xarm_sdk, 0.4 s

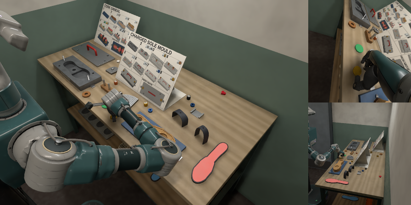R 417 147 11, 0 -1 -100, 51 86 0, 27, tips 16 17 107, 16 76 108, 6 43 75, -10 40 67, -21 39 60. Base. Camera 46 -519 772, 52 52 -68, 70 -71 -1
arm.set_servo_cartesian([416.9, 147.3, 11.5, -179.7, 0.2, 149.2])
arm.set_gripper_position(243)
arm.move_thumb(15.7, 17.3, 107.0)
arm.move_index(16.1, 76.2, 107.7)
arm.move_middle(6.0, 43.4, 74.8)
arm.move_ring(-9.9, 40.1, 66.5)
arm.move_little(-20.8, 39.0, 59.9)
base.move(0.0, 0.0, 0.0)

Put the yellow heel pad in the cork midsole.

arm.set_servo_cartesian([416.4, 146.5, 1.3, -179.7, 0.2, 149.2])
arm.set_gripper_position(242)
arm.move_thumb(15.8, 17.2, 107.0)
arm.move_index(15.8, 75.6, 107.5)
arm.move_middle(6.0, 43.5, 75.0)
arm.move_ring(-10.0, 40.5, 66.1)
arm.move_little(-21.2, 39.1, 60.2)
base.move(0.2, -0.2, 0.0)
